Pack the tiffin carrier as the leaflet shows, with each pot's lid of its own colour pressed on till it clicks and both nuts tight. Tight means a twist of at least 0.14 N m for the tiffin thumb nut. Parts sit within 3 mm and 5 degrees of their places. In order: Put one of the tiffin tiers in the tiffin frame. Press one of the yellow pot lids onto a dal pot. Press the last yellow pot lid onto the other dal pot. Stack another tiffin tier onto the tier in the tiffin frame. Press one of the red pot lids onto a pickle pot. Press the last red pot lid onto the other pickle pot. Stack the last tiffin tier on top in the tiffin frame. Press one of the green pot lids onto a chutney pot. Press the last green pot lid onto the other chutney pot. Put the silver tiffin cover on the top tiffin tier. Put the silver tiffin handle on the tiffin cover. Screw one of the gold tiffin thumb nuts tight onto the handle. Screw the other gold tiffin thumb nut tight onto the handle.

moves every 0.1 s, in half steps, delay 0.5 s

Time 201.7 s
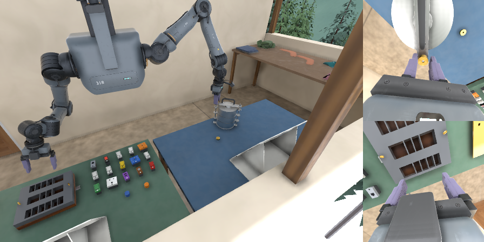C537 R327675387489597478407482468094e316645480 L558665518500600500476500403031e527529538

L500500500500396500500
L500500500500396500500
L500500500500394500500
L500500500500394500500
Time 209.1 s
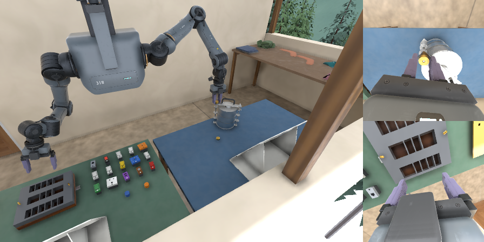C537 R327675388489597478407482468094e316645480 L558666518500600499592500539031e521539551

hold
hold
L500500500500500500500
hold
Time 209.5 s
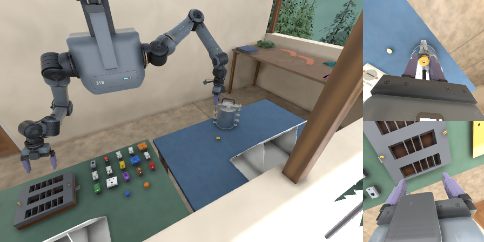C537 R327675388489597478407482468094e316645480 L558666518500600500535500594031e520543555

hold
L500500500500546500500e502494496
L500500500500590500500
L500500500500602500500
L500500500500604500500
L500500500500604500500e507484486
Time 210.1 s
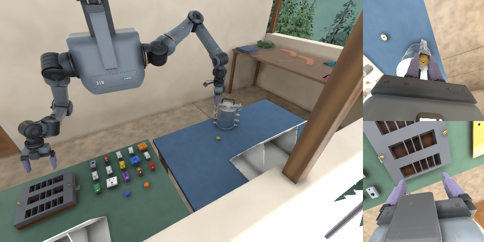C537 R327675387489597478407482468094e316645480 L558666518500600500509500600024e519545556

L500500500500604500500
L500500500500606500500
L500500500500606500500
L500500500500604500500
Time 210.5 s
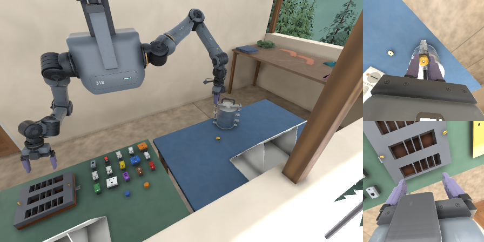C537 R327675387489597478407482468094e316645480 L558666518500600500559500581024e520542553

L500500500500604500500e507486483
L500500500500604500500
L500500500500604500500
L500500500500604500500
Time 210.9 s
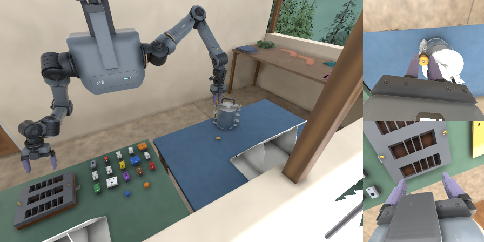C537 R327675387489597478407482468094e316645480 L558666518500600500599500513024e522538549

L499500498499604498500
L500502500499606498500
L498502501500606500500e507490481
L498502501500604500500
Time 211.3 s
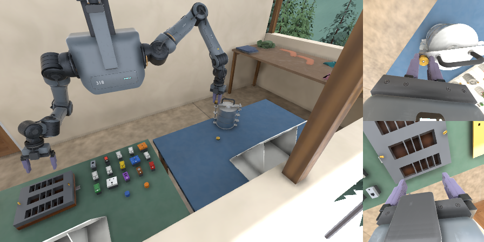C537 R327675388489597478407482468094e316645480 L558666518500600500571500430024e525533544

L500502500500604500500
L498502501500604500500
L498502501500604500500
L498502501500604500500
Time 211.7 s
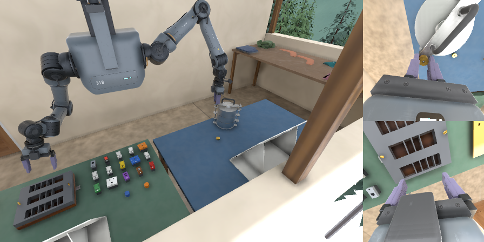C537 R327675387489597478407482468094e316645480 L558666518500600500498500400024e527530538

L498502501500604500500e507492481
L498502501500604500500
L498502501500604500500
L498502501500606500500
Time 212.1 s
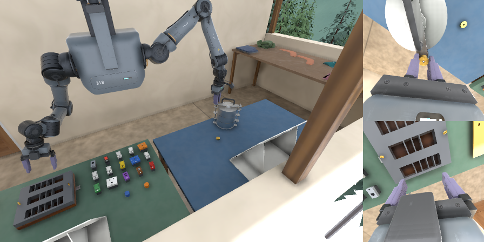C537 R327675387489597478407482468094e316645480 L558666518500600500427500432024e529527532

L500502500500606500514
L500502500500604500507
L500502500499588498500
L500502500500514500500e500502503
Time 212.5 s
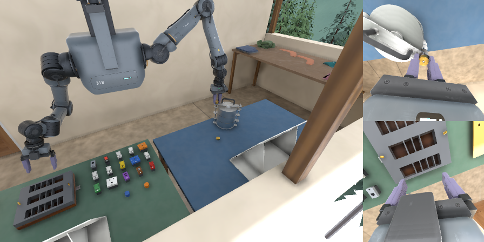C537 R327675387489597478407482468094e316645480 L558666518500600500400500496024e530526529

L500500500500436500500
L500498500500402500500
L500500500500396500500
L501500502500396500500
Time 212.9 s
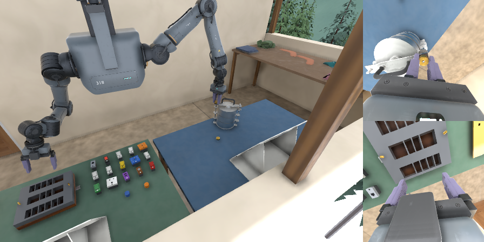C537 R327675387489597478407482468094e316645480 L558666518500600500428500570025e532524522

L501500502500396500500
L500500500500396500500
L499500498500394500500e491512532
L500500500500394500500
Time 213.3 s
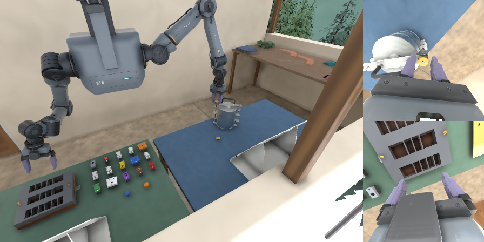C537 R327675387489597478407482468094e316645480 L558666518500600500408500538038e531525526

L500500500500396500500
L500500500501396502500
L500500500501396502500
L500500500500396500500
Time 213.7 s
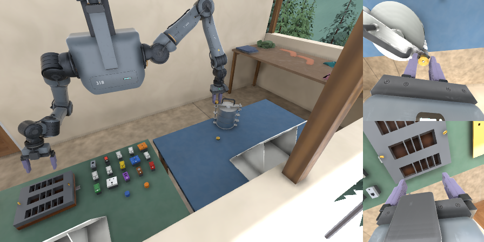C537 R327675387489597478407482468094e316645480 L558666518500600500408500460031e529527532

L500500500500396500500e488516529
L500500500500396500500
L500500500500396500500
L500500500500396500500
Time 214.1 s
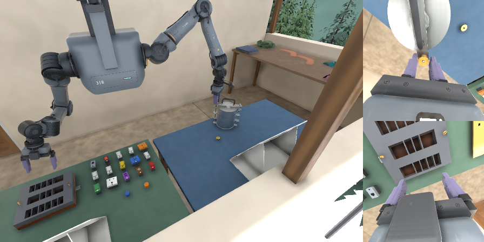C537 R327675387489597478407482468094e317645480 L558666518500600500466500406031e527530537

L500500500500396500500
L500500500500396500500
L500500500500396500500e491520523
L500500500500396500500
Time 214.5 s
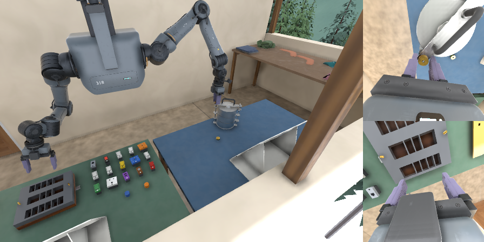C537 R327675388489597478407482468094e316645480 L558666518500600500535500406031e525532542

L500500500498394501500
L500500500498394501500
L500500500501396502500
L500500500501396502500e493522519
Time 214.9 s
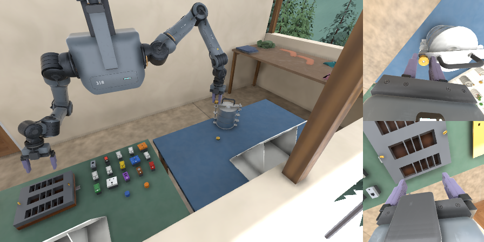C537 R327675387489597478407482468094e316645480 L558666518500600500592500461031e524535546

L500500500500396500469
L500500500500396500500
L501500502500404500500
L501500502500440500500
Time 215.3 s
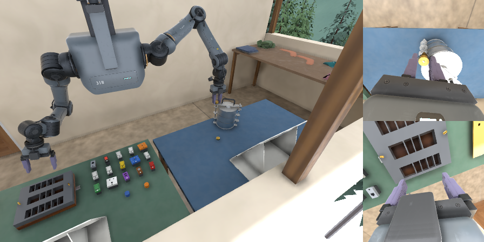C537 R327675387489597478407482468094e316645480 L558666518500600500587500549031e521540552

L500500500500480500500
hold
hold
L500500500500500500500
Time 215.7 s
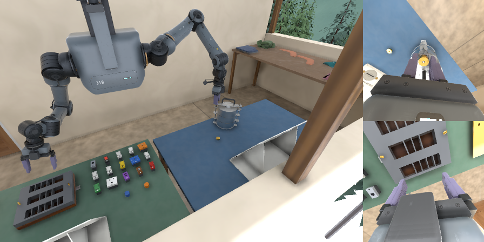C537 R327675388489597478407482468094e317645480 L558666518500600500535500594031e520544555

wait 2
L500500500500546500500
L500500500500590500500e503488492
L500500500500602500500
L500500500500604500500
L500500500500606500500
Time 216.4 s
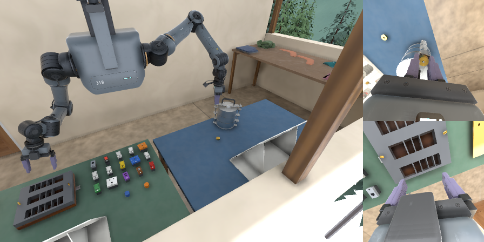C537 R327675387489597478407482468094e317645480 L558666518500600500509500600025e519545556

L500500500500604500500
L500500500500604500500
L500500500500604500500
L500500500500604500500e507484483
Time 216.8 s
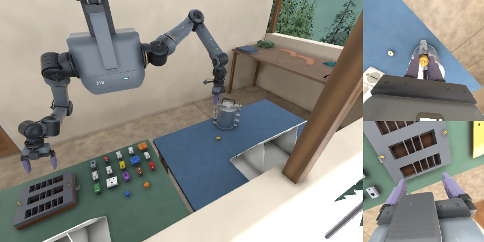C537 R327675388489597478407482468094e316645480 L558666518500600500566500575025e521541553

L500500500500606500500
L500500500499606498500
L500500500499604498500
L500500500500604500500e507488483
